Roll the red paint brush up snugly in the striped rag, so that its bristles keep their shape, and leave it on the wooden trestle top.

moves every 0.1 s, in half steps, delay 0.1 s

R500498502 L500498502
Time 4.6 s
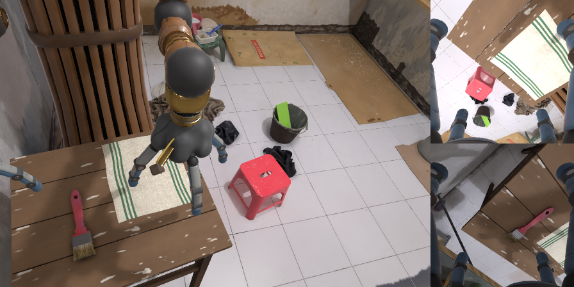C551 R395655324500600500593500538195t500390679i609500679m500609679r391500679e372610422 L500645346500600500407500462195t500610679i610500679m500390679r390500679e486607444

Ri503500499r497500499
Ri513500494r487500494
Ri523500489r477500489
Ri526500486r474500486
Ri521500486r479500486
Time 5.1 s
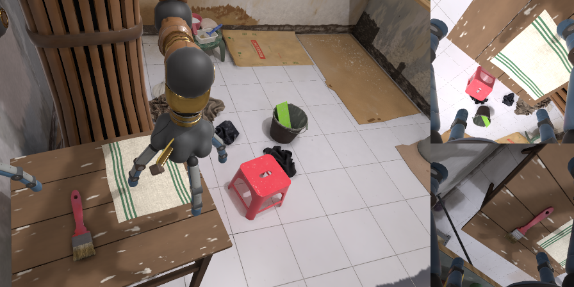C551 R395655324500600500593500538195t500390679i632500669m500609679r368500669e372610422 L500645346500600500407500462195t500610679i610500679m500390679r390500679e486607444

Ri513500490r487500490
Ri505500496r495500496
Ri505500496r495500496
Ri504500496r496500496
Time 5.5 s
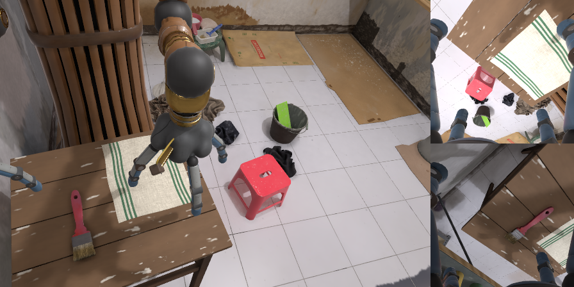C551 R395655323500600500593500538195t500390679i643500660m500609679r357500660e372610422 L500645346500600500407500462195t500610679i610500679m500390679r390500679e486607444

R508504503t500506500m500494500 L500506510
R517512507t500512500m500489500 L501516520
R525518508t500511500m500489500 L499524528
R529520509t500509500m500489500 L499526530
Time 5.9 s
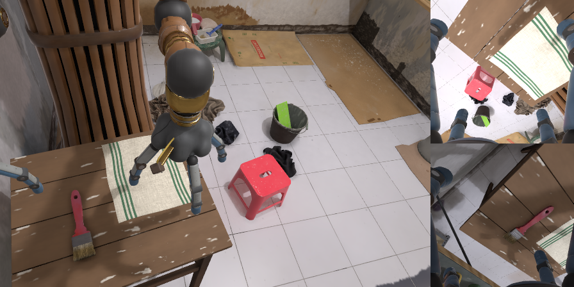C551 R398658324500600500593500538178t500401679i642500661m500599679r358500661e372610422 L500648349500600500407500462195t500610679i610500679m500390679r390500679e486608448

R533520509t500506500m500489500 L500528535
R537524508t500505500m500489500 L500532538
R541528509t500505500m500489500 L497538542
R543530509t500507500m500489500 L497540544
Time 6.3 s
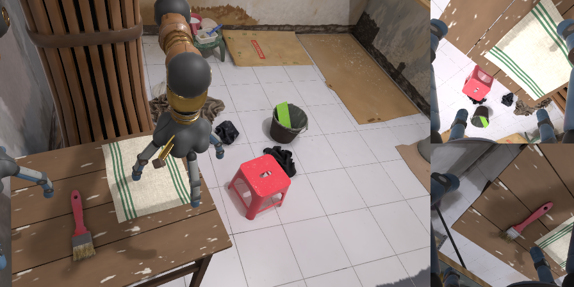C551 R407664326500600500593500538157t500409679i642500661m500585679r358500661e373610423 L499656357500600500407500462195t500610679i610500679m500390679r390500679e484609458

R545532511t500508500m500489500 L498542548
R549536512t500508500m500489500 L498546552
R550536514t500508500m500489500 L497548554
R550536514t500508500m500488500 L498546552
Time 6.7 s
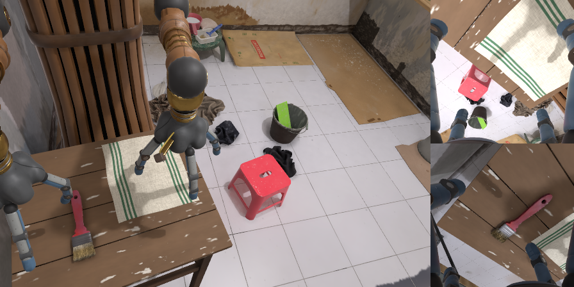C551 R417672328499600501593500538133t500419679i642500661m500572679r358500661e374610422 L499666368500600500407500462195t500610679i610500679m500390679r390500679e483610470

R550534514t500508500m500488500 L498544550
R548532514t500508500m500488500 L498542548
R544530513t500508500m500488500 L499540544
R537528510t500511500m500487500 L497536542
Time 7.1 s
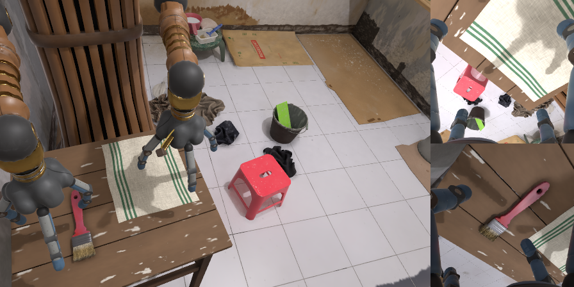C551 R428680331499600500593500538108t500430679i642500661m500557679r358500661e375610420 L498676378500600500407500462195t500610679i610500679m500390679r390500679e481610481

R533524507t500512500m500487500 L495532540
R531522507t500512500m500487500 L496530536
R529520509t500513500m500487500 L497528530
R527518508t500513499m500488499 L497526528
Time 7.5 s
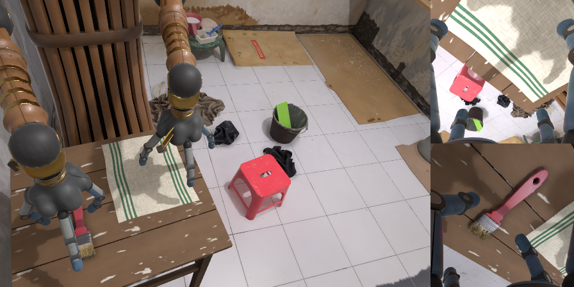C551 R435685332500600500593500538076t500446679i642500661m500541680r358500661e377610418 L498683386500600500407500462195t500610679i610500679m500390679r390500679e480609489

R519510507t500513499m500493499 L499516520
Rt500513500m500495500 L500506510
Rt500511500 L499500504
Rt500501499m500495498
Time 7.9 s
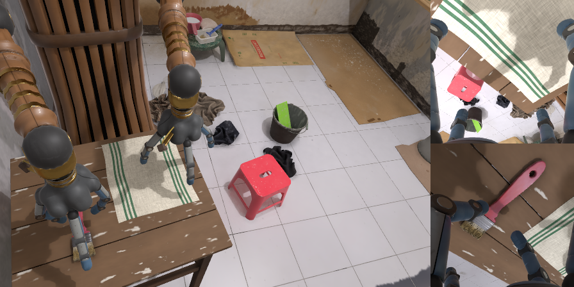C551 R438687333500600500593500538051t500462679i642500661m500533679r358500661e377610417 L498686389500600500407500462195t500610679i610500679m500390679r390500679e479609491

Rt500508496i501500499m500485493r499500499
Rt500502500i504500496m500499500r496500496
Rt500507498i503500497m500493497r497500497
Rt500512495i500501500m500485492r500501500 L498498502
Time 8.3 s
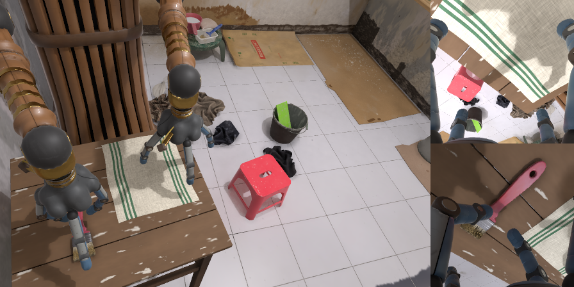C551 R438687333500600500593500538040t500467677i641500662m500526676r359500662e377610417 L498685389500600500407500462195t500610679i610500679m500390679r390500679e479609491

Rt500499502i505500495m500507503r495500495
Rt500496502i506500495m500507503r494500495
Rt500494504i508500493m500514506r492500493 L500498502
Ri505500496r495500496
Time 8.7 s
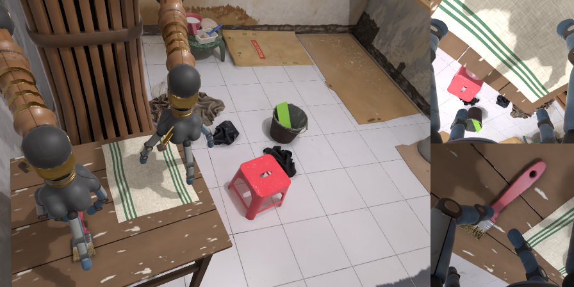C551 R438687333500600500593500538041t500468678i644500660m500528677r356500660e377610417 L497685389500600500407500462195t500610679i610500679m500390679r390500679e479609491

R498500502i502500498r498500498 L500500502
R496504499 L500506502
R494510497 L500512500
R493514495 L500518500
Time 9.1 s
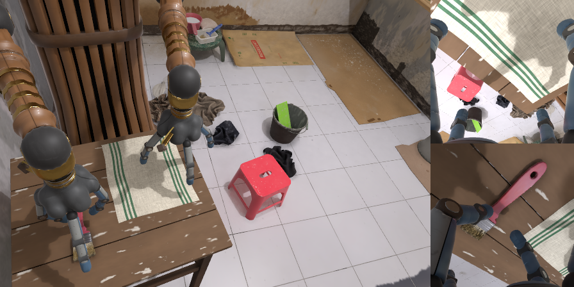C551 R437688333500600500593500538045t500467679i645500658m500532678r355500658e377610417 L498687389500600500407500462195t500610679i610500679m500390679r390500679e479609491

R493518495 L498522500
R493520495 L498524502
R494522497 L500526502
R496524499 L499528504
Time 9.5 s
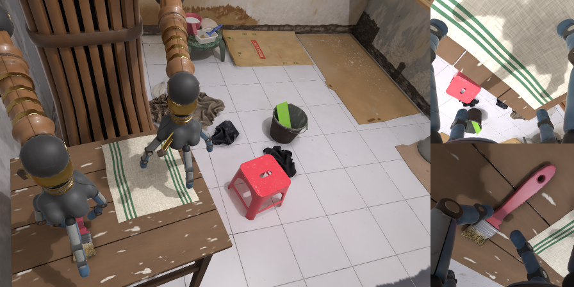C551 R436693331500600500593500538045t500468679i646500658m500532678r354500658e378610416 L498693389500600500407500462195t500610679i610500679m500390679r390500679e479609490

R498524502 L498526502
R498522502 L498522502
R498520502 L500520502
R498516502 L500518502
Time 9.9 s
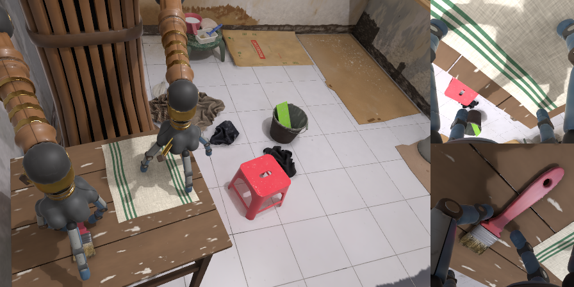C551 R436698331500600500593500538045t500468679i646500658m500532678r354500658e378609416 L497698389500600500407500462195t500610679i610500679m500390679r390500679e479609489

R498512502 L498512502
R498506502 L498506502
hold
hold
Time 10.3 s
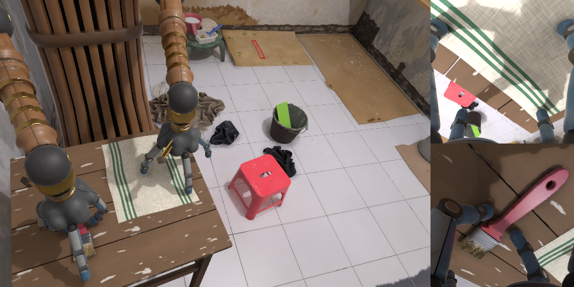C551 R435699331500600500593500538045t500468678i646500658m500532678r354500658e378609415 L497699389500600500407500462195t500610679i610500679m500390679r390500679e479609489

Rt500502500m500498500 L504504503
Rt500504500m500496500 L508504503
R498502502 L510504502
Rt500504500m500496500 L514504502
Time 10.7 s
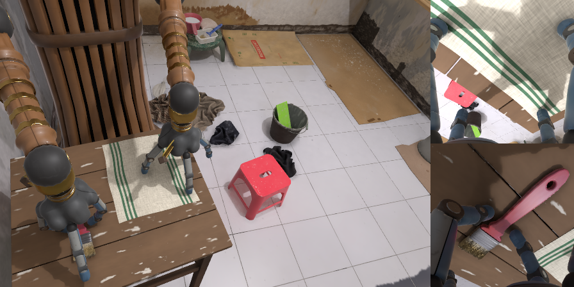C551 R435699331500600500593500538039t500471678i646500658m500529678r354500658e378609415 L499700388500600499407500462195t500610679i610501679m500390679r389501678e479609489

Rt500504500m500496500 L516504503
Rt500504500m500496500 L518504503
Rt500504500m500496500 L518504501t500499501r502499501
Rt500504500m500496500 L518504501i499498501
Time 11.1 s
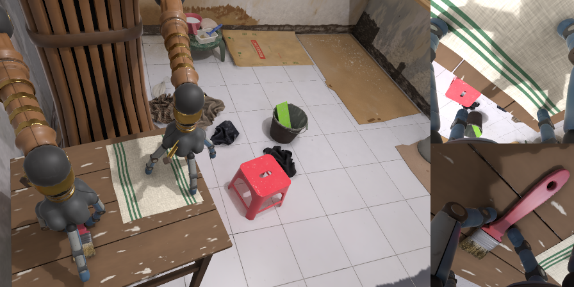C551 R435699331500600500593500538030t500476678i646500658m500525678r354500658e378609415 L502700388500600499407500462195t500611679i610501679m500390679r389501678e480609488

Rt500504500m500496500 L520504501
Rt500504500m500496500 L520506501t500498500r502498501
Rt500504500m500496500 L518506503t500498500
Rt500504500m500499500 L516506503t500498500i498498500
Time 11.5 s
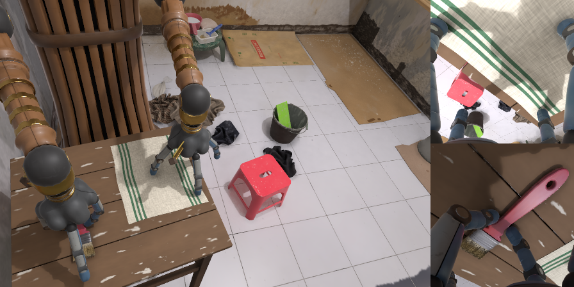C551 R435699331500600500593500538022t500480679i646500658m500521679r354500658e378609415 L506700388500600499407499462195t500610679i610501679m500390679r389501679e480609487

R500502502t500507496i498500502m500489494r502500502 L514506502r503498501
Rt500515490i493500506m500476485r507500506 L512506502
Rt500521485m500467477 L508506503
Rt500520487i492500506m500469479r508500506 Li499498501
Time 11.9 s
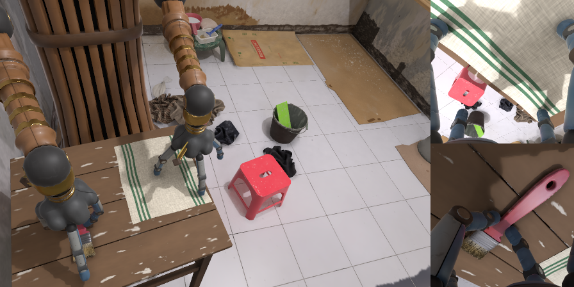C551 R435700331500600500593500538017t500483677i640500663m500519677r360500663e378609415 L508700388500600499407499462195t500610679i610500678m500390679r389500678e480609487

Rt500514492i492500506m500476486r508500506
Rt500508496i492500506m500484492r508500506 Lr504498501
R500494502t500507496i492500505m500487493r508500505 Lt500499501i498498501
R501476504500502500500i492500505r508500505 L505506505
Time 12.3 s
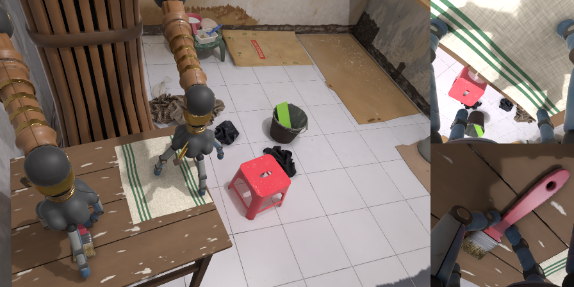C551 R435699331500600500593500538018t500482678i631500669m500519678r369500669e378609416 L508700388500600499407500462195t500610679i610500679m500390679r390500678e480609487

R503458505500506500500i492500505r508500505 L507506505
R505456505500508500500i492500504m500487493r508500504 L507506507r503499502
R507466507500508500500t500511494m500484491 L507504507
R509480508500512500500t500513493i496500502m500480489r504500502 L505494505
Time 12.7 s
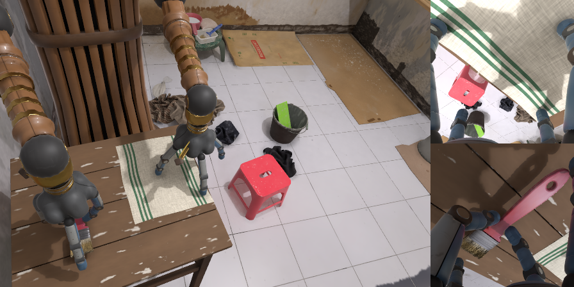C551 R436691332500600500594500533018t500481678i622500674m500519677r379500675e377610417 L509699389499600500407499462195t500610679i610500679m500390679r391500679e480609487

R509490510500516500500t500514492i495500502m500479488r505500502 L506482503
R513494510500516500500t500515491i494500503m500478487 L512474500500494502500i499500500r501500500
R514496512500518500500t500518489m500475484 L518470499499486508500t500501500i501501500r498501499
R518496515500520500500t500520488m501472482 L522468500496482510500t500501499i501502499
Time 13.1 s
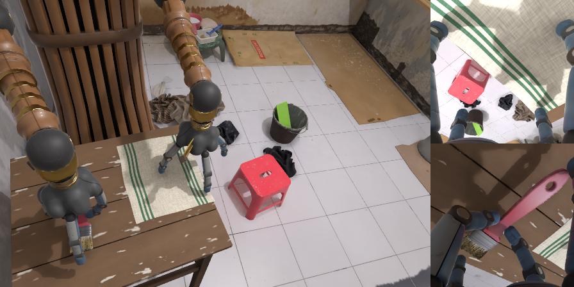C551 R439689334500600500598500520017t500482677i621500675m500519677r384500677e377610418 L512695388497600499410497457195t500609680i609499679m500390679r393499680e480609486

R521494518500520500500t500521487m501471480 L524470500496482510500
R527494519500522500500 L526472500498482510500
R531496521500524500500 L526474500498482510500i501500500
R534498526500524500500 L529482499500480512500
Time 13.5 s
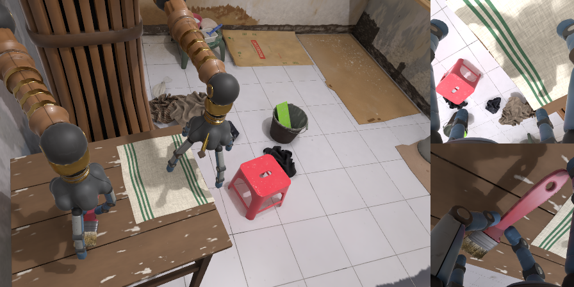C551 R445689338500600500600500502017t500482677i621500675m500518677r384500677e378610418 L518688388490599496417489445195t500610679i610500679m500390679r391500679e480610485

R536496528500524498500 L529488495502478514500
R540496529500526498500 L530492493506476515500
R544496529500528500500 L530492493508476515500
R547498532502528500500 L531494495507476517500
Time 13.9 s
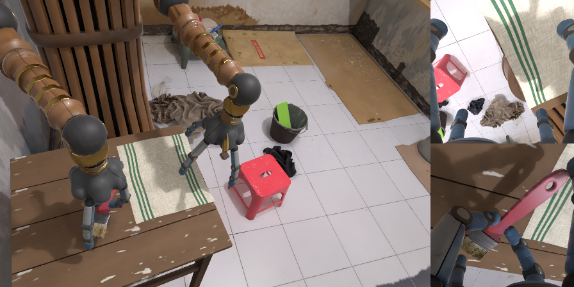C551 R455688345500600500598500482017t500482677i621500675m500518677r384500677e380609417 L524686387479598496430482431195t500610679i610500679m500390679r391500679e483610477

R549498534502528498500 L534494493509474518500
R551498537500528498500 L536494492509472518500
R549496536500528500500 L536494492509472520500
R549496534500528500500 L536496492509472520500
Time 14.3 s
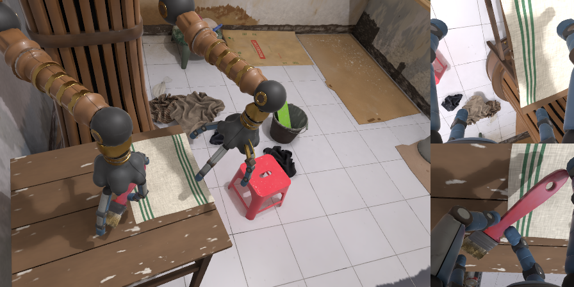C551 R466688352499600500592501460017t500482677i621500675m500518677r384500677e383609415 L532685385465594497450478416195t500610679i610500679m500390679r391500679e488610466

R547496532500528498500 L536496490511470520500
R546496530500528498500 L534494489511470520500
R542496531500528498500 L534494489509470520500
R536498530500526498500 L532496491509472520500
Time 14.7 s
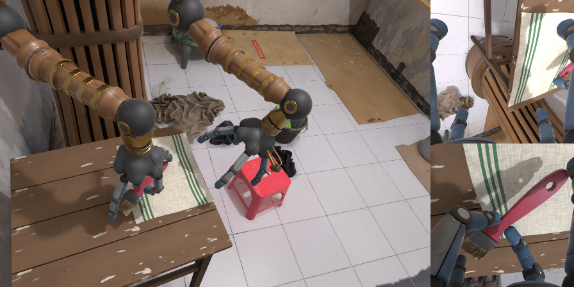C551 R477687359500600500580500441017t500482677i621500675m500518677r384500677e387608412 L540684382451587494474479406195t500610679i610500679m500390679r391500679e496608455

R534498528500524498500 L532496493509472520500
R533500524500524500500 L530496491509472518500
R531504521500524500500 L526496490510474516500
R529506521500522498500 L524496490508474515500
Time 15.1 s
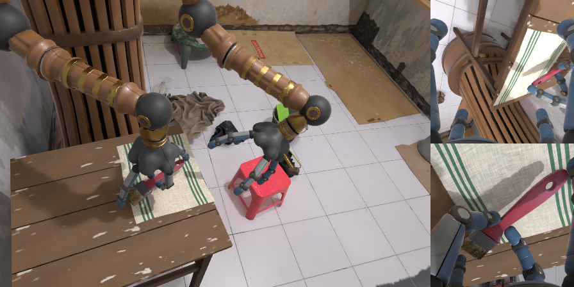C551 R485688365499600500567500426017t500482677i621500675m500518677r384500677e391607410 L546684380440579488498484401195t500610679i610500679m500390679r391500679e505605446

R527508521500520498500 L522498489508476515500
R525508520500520498500 L520498491508478515500
R521506518500520498500 L517498493506480513500
R521506518500518498500 L515498492506480511500
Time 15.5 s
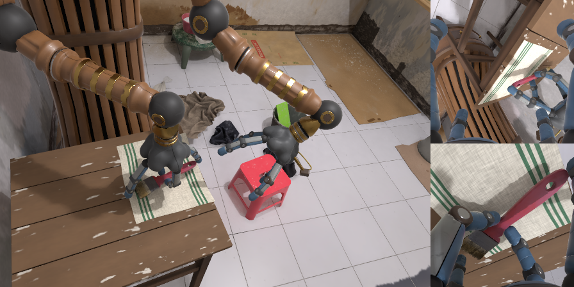C551 R491690369500600500554500416017t500482677i621500675m500518677r384500677e395606409 L551684377433572481517490402195t500610679i610500679m500390679r391500679e512602441

R521506518500516500500 L513498492506482511500
R517506517500514500500 L511498494504484511500
R518508515500514498500 L513498492505484509500
R516508515500514498500 L511498494505484509500
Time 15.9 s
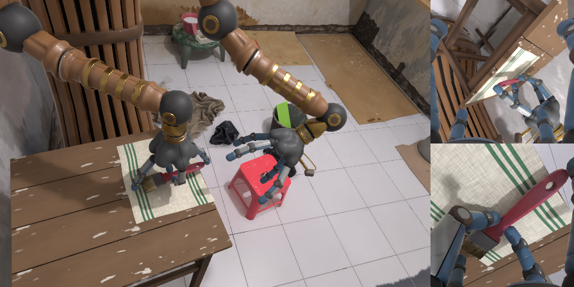C551 R496692372500600500544500410017t500482677i621500675m500518677r384500677e398605408 L554684375430567475531497405195t500610679i610500679m500390679r391500679e517599438

R514506512500514500500 L507498495505486509500
R507504507 L502498498503492505500
hold
R498498502500500498500t500518489m501474484r501500500
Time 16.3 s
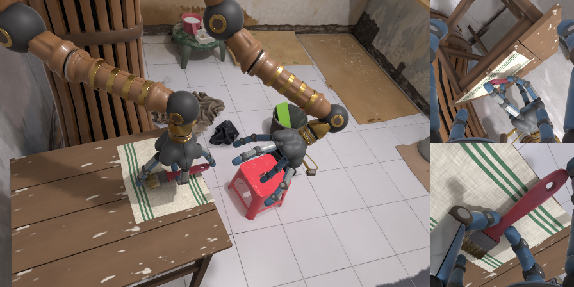C551 R498693374500600500538500408017t500482677i621500675m500518677r384500677e400604407 L556684374429564472538501407195t500610679i610500679m500390679r391500679e519598437

Rt500514492i494500502m501480489r501500501
Ri495500502
Ri494500502
Li502500499r497500499
Li511500495r487500495
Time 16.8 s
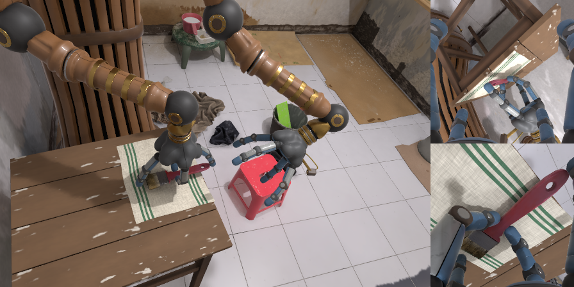C551 R498693374500600500538500407017t500482677i620500674m500519678r385500678e400605408 L556684374429564472537501407195t500610679i610500679m500390679r391500679e519598437

L498498502i517500492r483500492
Li524500487r479500489
Li524500485r479500487
Li518500487r481500487
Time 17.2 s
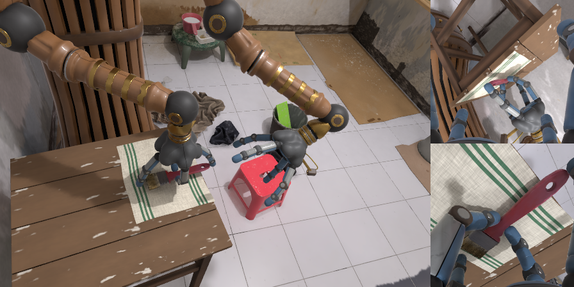C551 R498693374500600500538500407017t500482677i620500674m500519678r385500678e400605408 L556684374429565472537501407195t500610678i632500668m500390679r370500670e519598437

Li510500492r488500490
hold
Lr496500496
R497498504 Lt500495500m500506500r496500496
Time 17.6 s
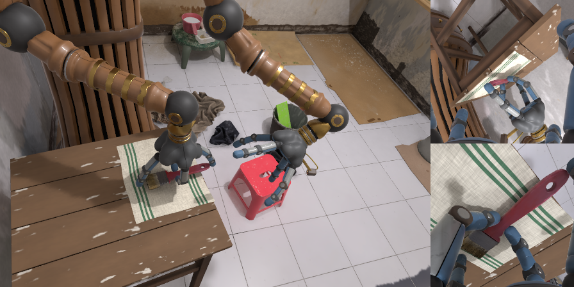C551 R498693374500600500538500408017t500482677i620500674m500519678r385500678e400605408 L556684374429565472537501407195t500610679i646500658m500390679r358500662e519598437

R499502506 L496498499t500489500m500511500
R499504508 L494500499t500488500m500512500
R498506510 L492500499t500491500m500511500
R498508510 L492500499t500494500m500511500
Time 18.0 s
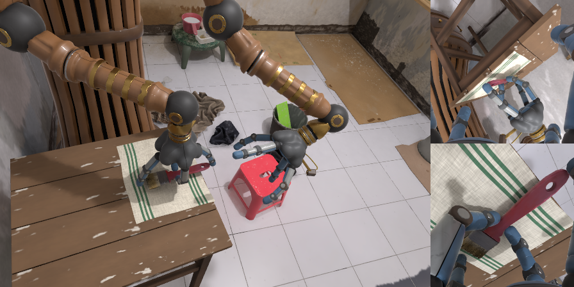C551 R498694375500600500538500408017t500482677i620500674m500519678r385500678e400605408 L555684374429564472537501407175t500597679i646500658m500403679r359500662e519598437

R499510508 L492500499t500495500m500511500
R499510504 L492500501t500494500m500511500
R498512502 L492500501t500493500m500511500
R498510500 L494500499t500492500m500511500
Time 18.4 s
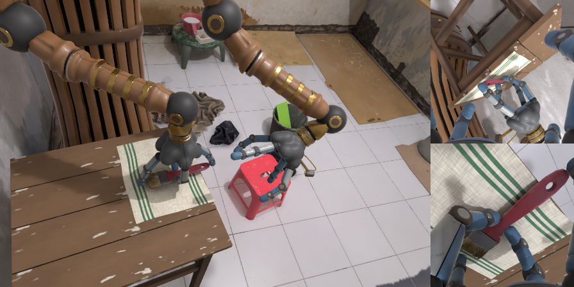C551 R498697376500600500538500408017t500482677i620500674m500519678r385500678e401604408 L554684373429565472537500407154t500590679i646500658m500416679r359500662e518598437

R498508500 L494500499t500492500m500512500
R498506500 Lt500492500m500512500
Lt500492500m500512500
Lt500492500m500512500
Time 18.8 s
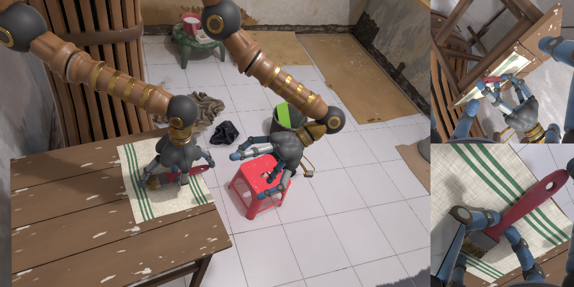C551 R498699376500600500538500408017t500482677i620500674m500519677r385500678e401604408 L554685373429565472537500407129t500579679i646500658m500431679r359500662e518598437

Lt500492500m500512500
Ri495500503m502479488r499500499 Lt500491500m500512500
Lt500488500m500513500
Lt500488500m500513500
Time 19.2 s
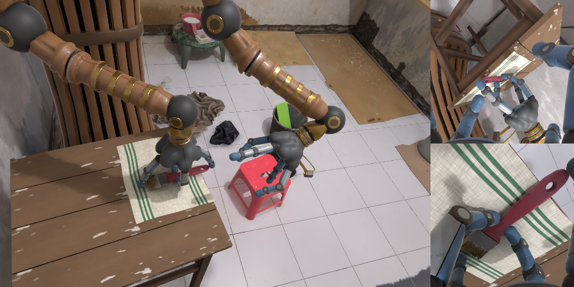C551 R498699376500600500538500408017t500482677i621500674m500519677r385500677e401604408 L554685373429565472537501407103t500568679i646500658m500445679r359500662e518598437

L496496501t500488500m500513500
R496500501 Lt500488500m500513500
Lt500488500m500513500
Lt500488500m500508500
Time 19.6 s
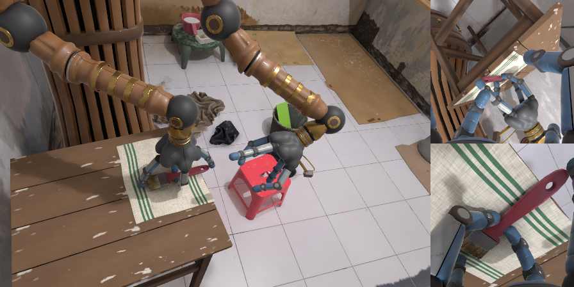C551 R498699376500600500538500408017t500482677i620500675m500519677r384500677e401604408 L553685373429565472537500407071t500552679i646500658m500461679r359500662e517599437

R498498500m500478487 Lt500488500m500506500
Lt500488500m500504500
Rt500514492i496500502m500479487 Lt500488500
Rt500507495i505500498m500487492r491500496 Lt500494497i498500502m500511495r496500497
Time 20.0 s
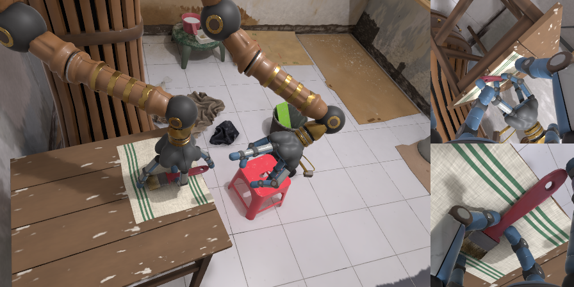C551 R498699376500600500538500408017t500482677i620500675m500519677r384500677e401604408 L554685373429565472537501407047t500536679i646500658m500469680r359500662e517599437

Rt500496499i514500492m500501498r483500491 Lt500498500i500500499m500501500r495500496
Rt500489501i522500485m500510501r474500483 Lt500497499i499500500m500503498
Rt500489502i520500486m500512503r478500484 Lt500490497i496500503m500510495r501500501
Ri513500490m500510503 Lt500499501i502500499m500497501r499500498
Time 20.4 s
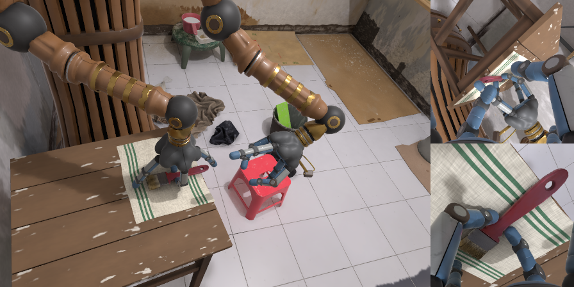C551 R498699376500600500538500408030t500474678i637500665m500523677r363500665e401604408 L554685373429565472537501407036t500530678i644500658m500474677r355500659e517599437

Rm500504501 Lt500502502i502500499
Rt500497501m500503501 Lr497500497
hold
hold
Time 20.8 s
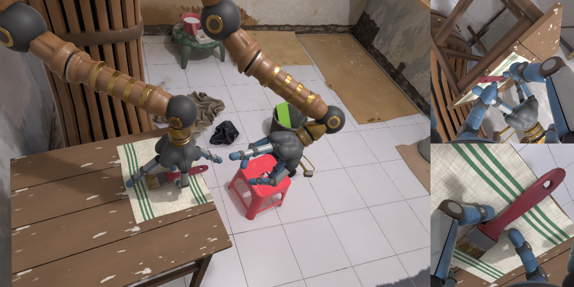C551 R498699376500600500538500408039t500470679i646500658m500529678r354500657e401604408 L554685373429565472537501407039t500529679i646500658m500471679r358500661e517599437

Rt500499501
Rm500503501 Lr495500496
R498496502
R498484502 Lr497500497
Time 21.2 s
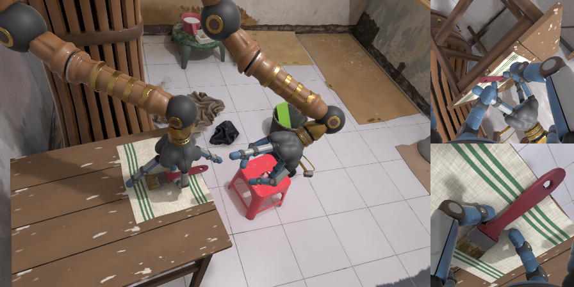C551 R498699376500600500538500408041t500470679i646500658m500530679r354500657e401604408 L554685373429565472537501407039t500530679i646500658m500471679r354500658e517599437

R498472502t500499500m500501500
R500466500t500500499m500499500
R500466500
R498472498t500501500
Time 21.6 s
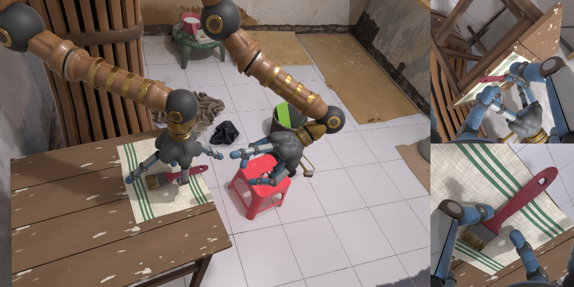C551 R498692376501600500538500408041t500469679i646500658m500530679r354500657e400605409 L553685373429564472537501407039t500530679i646500658m500471679r354500657e517599437

R495480495
R491488492
R488494488 L494498501
R481496481 L484500499
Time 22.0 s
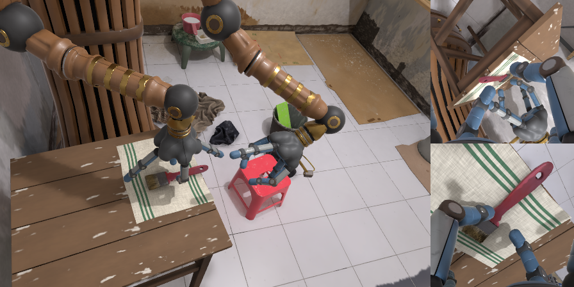C551 R497689374500600500538500407040t500470679i646500658m500530679r354500657e398605409 L553685373429565472537501407039t500530679i646500658m500471679r354500657e517599437

R472494473 L474500498
R465494464 L466500498
R462494457 L460500497
R459496455 L456504497
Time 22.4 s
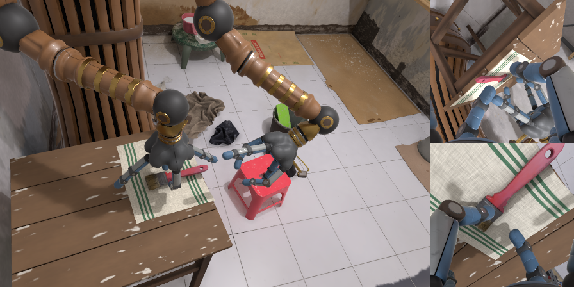C551 R490688366501600500538500408040t500470679i646500658m500530679r354500657e395606409 L546685373429565472537501407039t500530679i646500658m500471679r354500657e511601440

R458498457 L455504493
R462500461 L451506492
R463500464 L448510494
R469502469 L449514492
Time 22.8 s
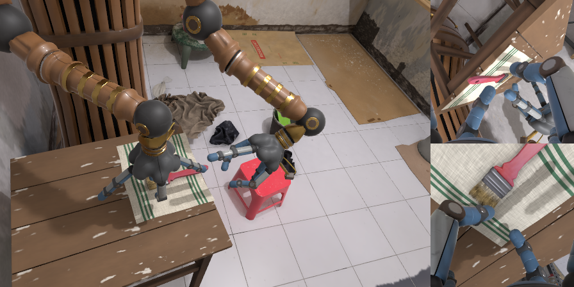C551 R482688357501600500538500408040t500470679i646500658m500530679r354500657e391607409 L536687371429565472537501407039t500530679i646500658m500471679r354500657e504604444

R472506473 L449514492
R475510478 L453514490
R477514480 L457514493
R481516483 L463514492
